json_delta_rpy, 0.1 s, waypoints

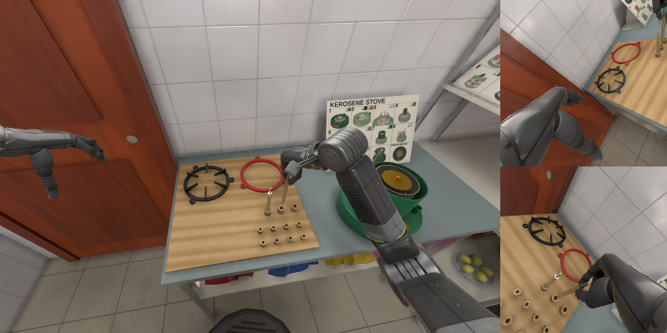R 464 -72 196, 3 3 -100, 84 55 4, 1, tips 15 34 125, 16 57 126, 7 43 68, -10 40 61, -22 40 55. L 333 417 313, 1 0 -100, -97 26 -1, 96, tips 15 12 123, 21 -106 124, 4 -106 125, -13 -107 122, -28 -104 102. Base. Head 5 45. Camera 72 9 632, 70 6 -71, 9 -100 0

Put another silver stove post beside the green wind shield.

{"right": {"position": {"x": 0.3, "y": -12.6, "z": 60.3}, "rotation": {"roll": -0.1, "pitch": 0.1, "yaw": 0.0}, "grip": 0.00, "thumb": {"thumb_x": 1.1, "thumb_y": 7.1, "thumb_z": -1.9}, "index": {"index_x": 1.1, "index_y": -7.6, "index_z": -2.5}, "middle": {"middle_x": 0.0, "middle_y": 0.0, "middle_z": -2.6}, "ring": {"ring_x": 0.0, "ring_y": 1.0, "ring_z": -1.6}, "little": {"little_x": 0.3, "little_y": -0.1, "little_z": -0.1}}, "left": {"position": {"x": 0.7, "y": -0.7, "z": 0.0}, "rotation": {"roll": 0.0, "pitch": 0.4, "yaw": 0.5}, "thumb": {"thumb_x": 0.0, "thumb_y": -0.1, "thumb_z": 0.0}, "index": {"index_x": 0.0, "index_y": 0.1, "index_z": 0.0}}, "base": {"forward": 0.2, "left": 0.9, "turn_left": 0.0}, "head": {"pan": 0.2, "tilt": -0.2}}
